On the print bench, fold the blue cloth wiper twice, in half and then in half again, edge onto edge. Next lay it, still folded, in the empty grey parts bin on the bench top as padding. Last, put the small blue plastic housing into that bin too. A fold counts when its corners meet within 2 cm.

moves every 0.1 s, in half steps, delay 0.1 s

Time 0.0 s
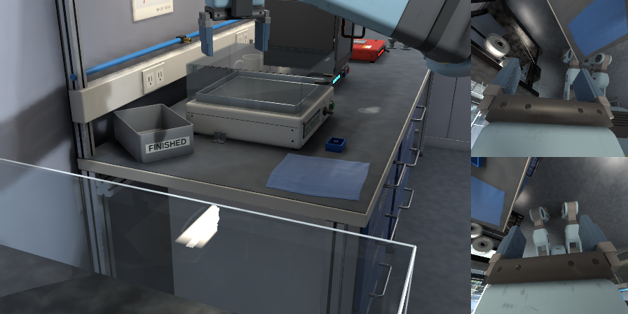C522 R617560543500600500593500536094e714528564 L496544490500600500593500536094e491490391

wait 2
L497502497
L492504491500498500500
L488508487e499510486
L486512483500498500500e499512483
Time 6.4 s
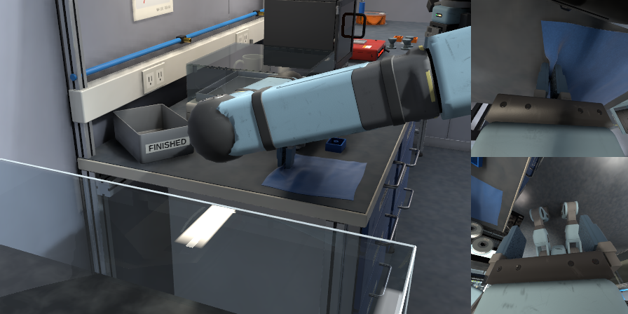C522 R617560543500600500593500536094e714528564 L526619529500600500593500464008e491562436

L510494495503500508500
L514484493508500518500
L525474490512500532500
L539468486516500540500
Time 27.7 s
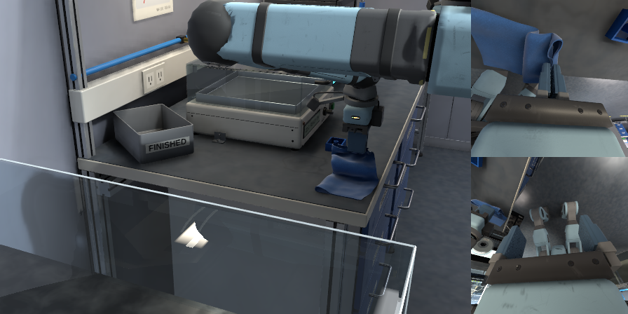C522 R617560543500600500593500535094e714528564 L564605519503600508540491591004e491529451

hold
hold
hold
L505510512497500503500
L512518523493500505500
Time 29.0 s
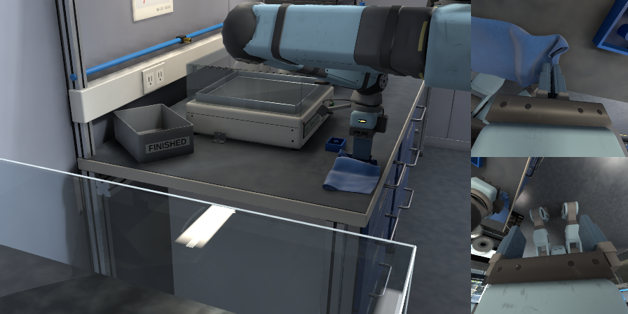C522 R617560543500600500593500536094e714527564 L570615532496599491540510591004e503533472

hold
L500498500
hold
hold
L498488496510498495500
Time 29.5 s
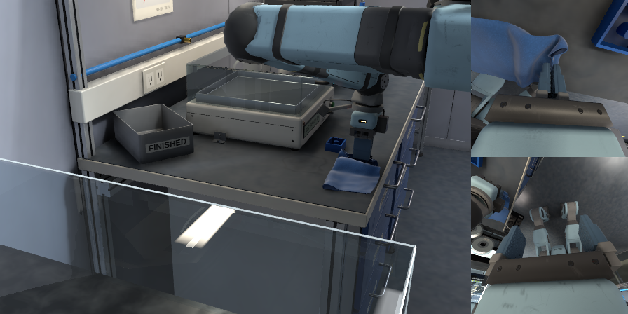C522 R617560543500600500593500535094e714527564 L570615532496599490540511591004e504533473

L497474492522498490500
L494458482534496485500
L491448471544496483500
L486450459545496481500
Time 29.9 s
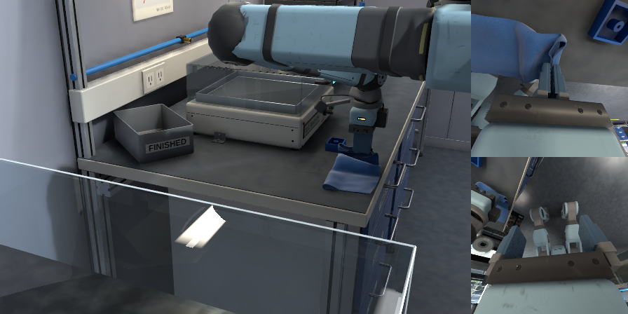C522 R617560543500600500593500535094e714527564 L569608529504599511538488592004e498532464

L482460447541494483500
L480476438533494486500
L478490434528494489500e469510392
L480506435519494493500e476510403
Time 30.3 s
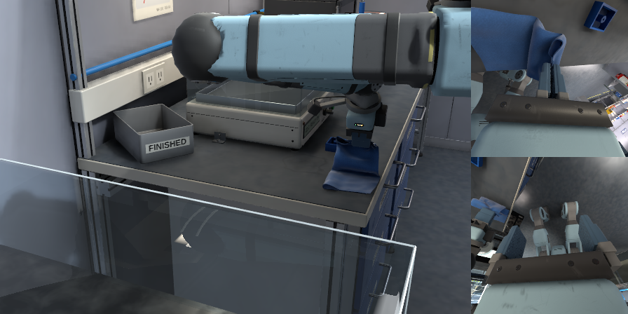C522 R617560543500600500593500536094e714527564 L566601519514592537532460586004e486532439

L483522437512496495500e486512419
L485534447508498497500e492516435
L486540459505498497500
L489536470504498498500
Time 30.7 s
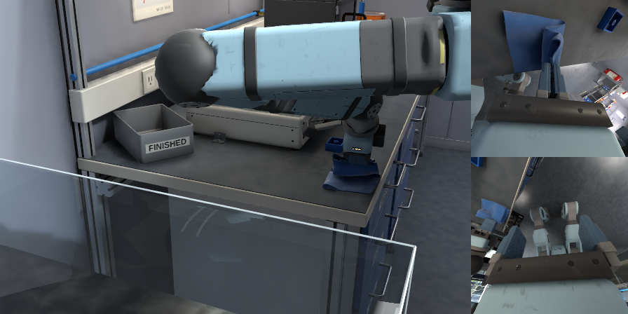C522 R617559543500600500593500536094e714527564 L561606504516586549527449581004e483535420

L493526481503498500500
L498514490
hold
hold
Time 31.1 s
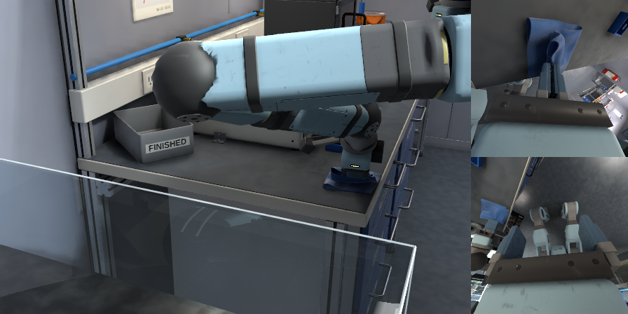C522 R617560543500600500593500536094e714527564 L560611500516585551526447581004e482538414

hold
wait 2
L501510498
L501518496497502500500
L502520494496502502500
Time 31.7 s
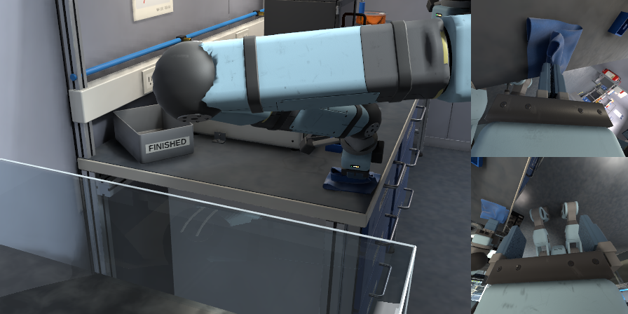C522 R617560543500600500593500536094e714527564 L560611500516585551526447581004e482538414

L502518494493502502510
L501510496482502506500
L500502500468500512513
L500500503454500516500e509474584
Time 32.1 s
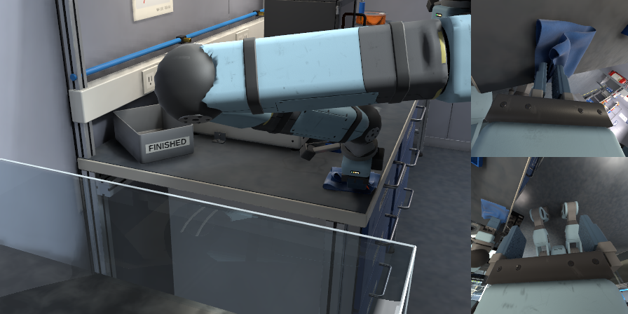C522 R617559543500600500593500535094e714527564 L561615499515589543529454584014e483539418

L502502501447500518500
L498502493452500516500
L494504482463500513500
L489504467479500506500
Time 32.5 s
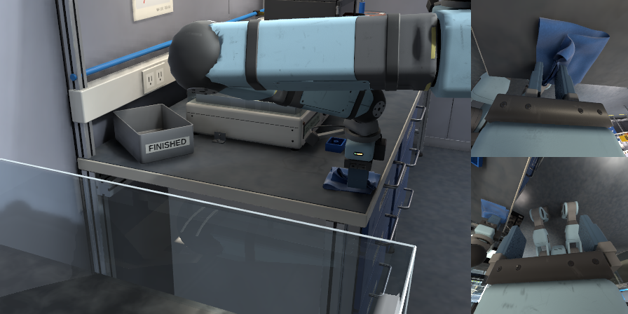C522 R617560543500600500593500536094e714527564 L561615499503600509532490594024e485534436

L487498460493500502508
L489470472499502502500
L495444493500508500508e494468482
L498448511500526500500
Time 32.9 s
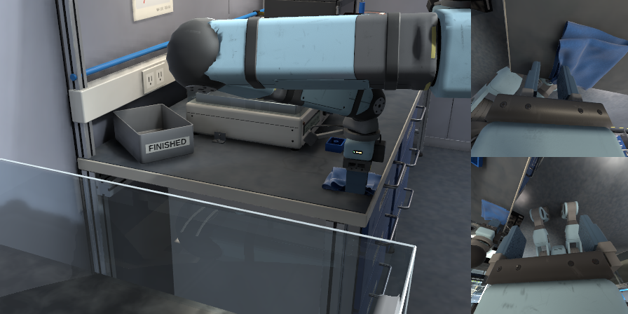C522 R617560543500600500594500535094e714527564 L558615492500600500532500595033e485533433

L497466521500546500500
L496484523500558500500
L495494522500560500503
L495496522500560500500e505490515
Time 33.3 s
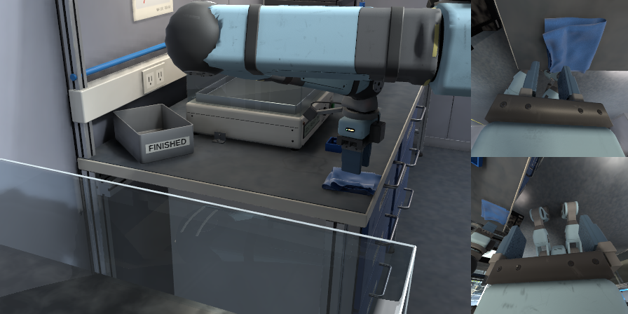C522 R617560543500600500593500536094e714527564 L558605495500600500561500580035e485528433

L495496522500560500500e504486514
L493496520500560500500e505486515
L492496522500560500503e504492511
L495498522500560500500e505496515
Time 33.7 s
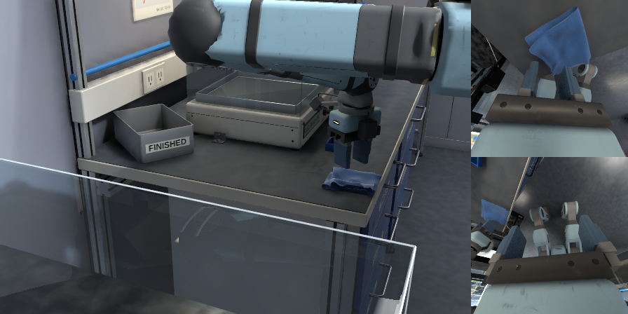C522 R617560543500600500593500536094e714527564 L556604500500600500590500544038e485525436

L495498522500560500500e505494515
L493494523502560501500
L494498519502558501503
L496498517500552500500
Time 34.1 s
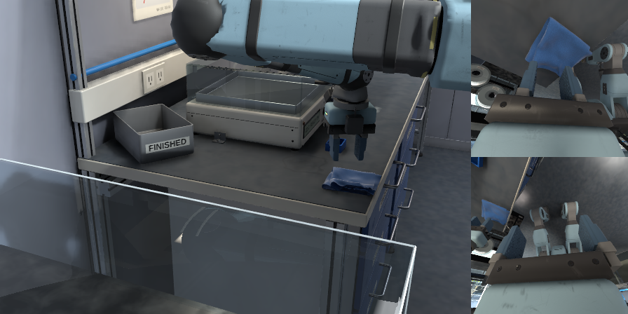C522 R617560543500600500593500535094e714526564 L555603505500600500600500498041e486524439

L495496515500540500500
L498498509500522500500
hold
hold
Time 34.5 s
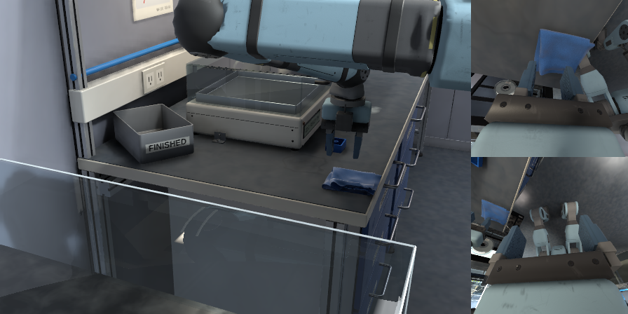C522 R617560543500600500593500536094e714526564 L554603508500600500595500468044e487523441

hold
L493510499e498514493
L486524498
L479540497
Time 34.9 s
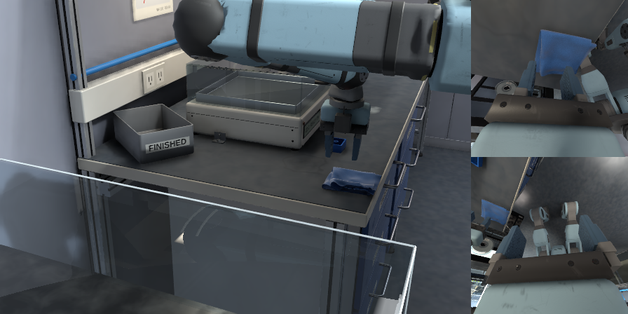C522 R617560543500600500593500536094e714527564 L553605508500600500595500468044e487524440

L477550499
L484550500
L493542499
L496532499
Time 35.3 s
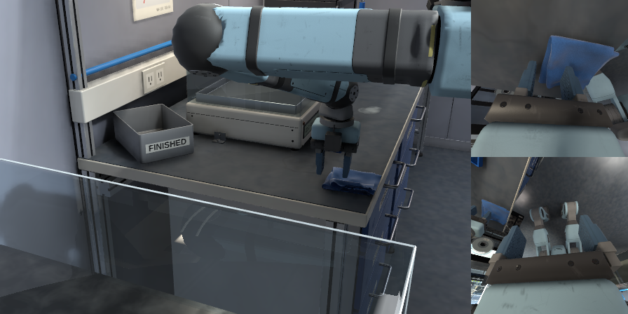C522 R617559543500600500593500535094e714527564 L549614508500600500595500468044e486529439

L498522499
L500512500
Le503494508
L500506500500500500503
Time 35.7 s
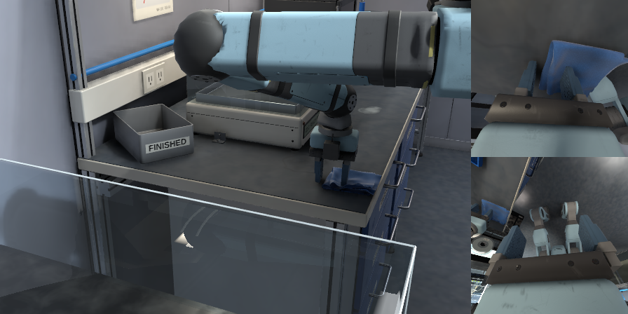C522 R617559543500600500593500536094e714527564 L549618507500600500595500468044e487532440

L500506500499500502503
hold
hold
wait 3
L501506498502500501488
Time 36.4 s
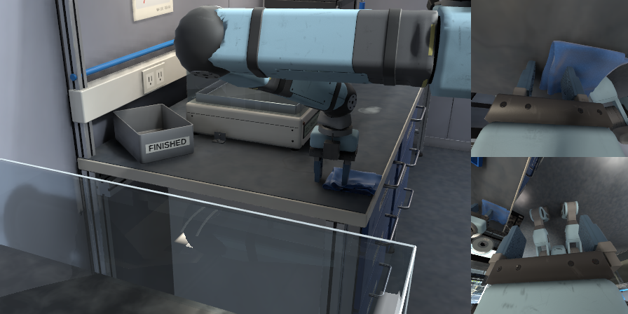C522 R617560543500600500593500536094e714527564 L549618508500600500595500468047e487531441

L504506498502500501477
L505506497
L504506498499500502490
L505506497
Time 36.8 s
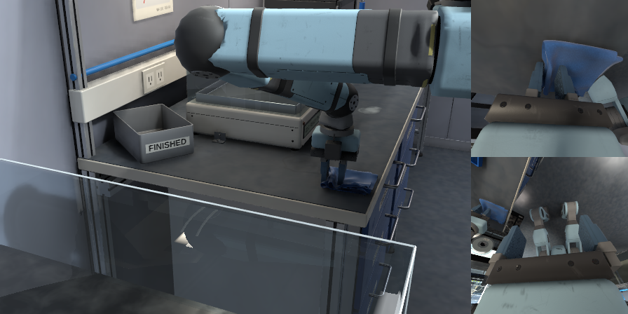C522 R617559543500600500593500536094e714527564 L550618507500600501595500468024e487531441

L505506497500500500493
L505506497500500500493
L503506497
L505506497
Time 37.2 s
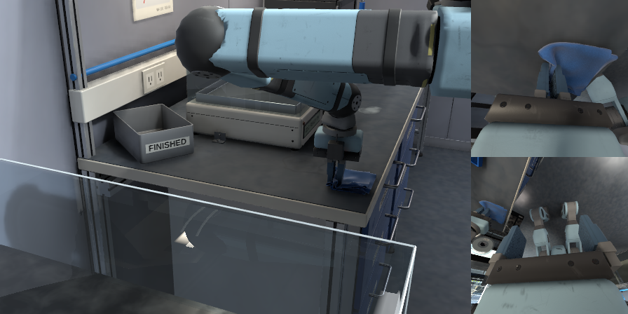C522 R617559543500600500593500536094e714527564 L551618507500600500595500468008e487531441

L505504497
L505490497
L505472497
L507446498
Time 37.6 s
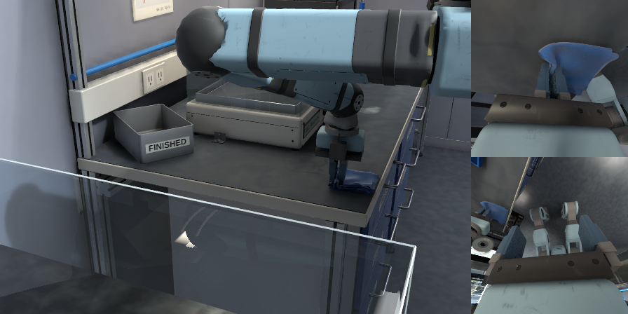C522 R617560543500600500593500536094e714527564 L552617507500600500595500468007e487531442

L507428498
L498420499
L485422503e494466474
L458434512e493470468
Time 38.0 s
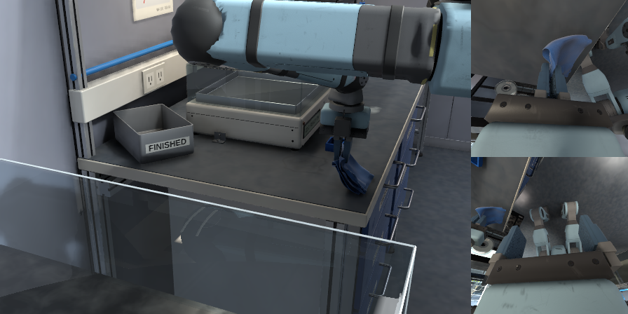C522 R617559543500600500593500536094e714527564 L553603506500600500595501468005e486525438

L432446521e491478461
L414456523e490486454
L405466524e493490459
L404468526
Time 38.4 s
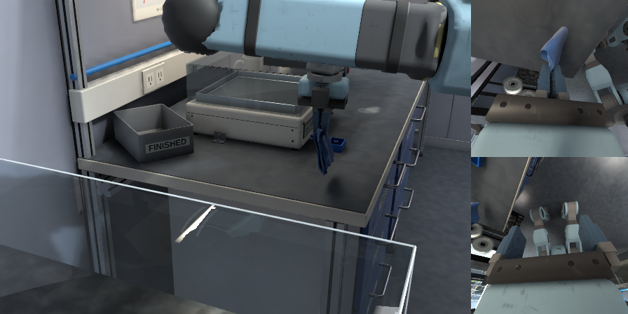C522 R617559543500600500593500535094e714527564 L539590510500600500595500468005e484520429

L404468526
L406468527
L412470525
L435478518
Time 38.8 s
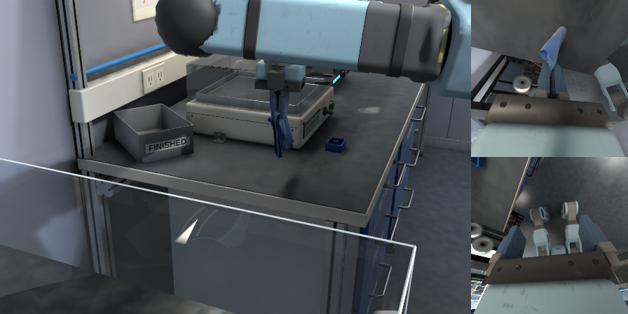C522 R617559543500600500593500536094e714527564 L517582516500600500595500468005e483519423

L458486512
L479494506
hold
hold
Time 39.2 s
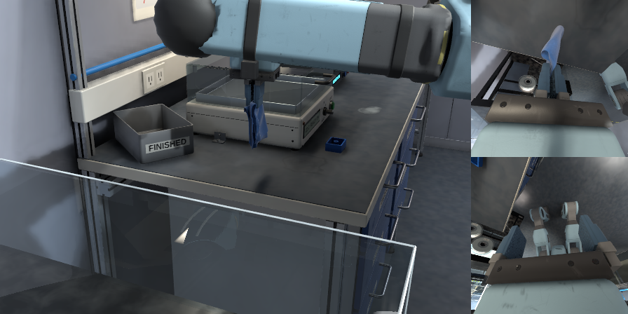C522 R617560543500600500593500536094e714527564 L507579518500600500595500468005e483519422

hold
hold
hold
hold
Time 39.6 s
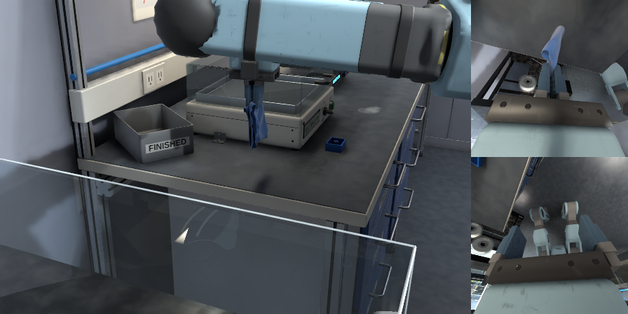C522 R617560543500600500593500536094e714527564 L507579518500600500595500468005e483519422

hold
hold
hold
hold
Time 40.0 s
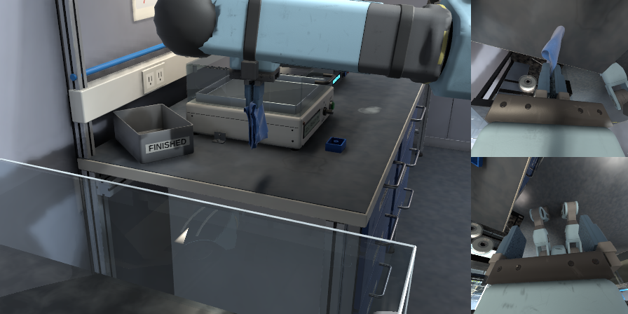C522 R617560543500600500593500536094e714527564 L507579518500600500595500468005e483519422

hold
hold
hold
hold
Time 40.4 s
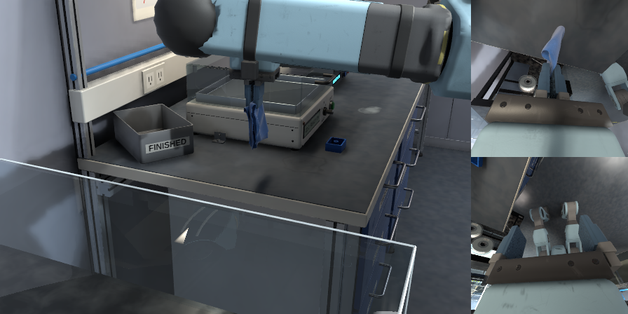C522 R617560543500600500593500536094e714527564 L507579518500600500595500468005e483519422

hold
hold
L488498508501486498500e502490504
L472498518504468495500
L458496527507454495500
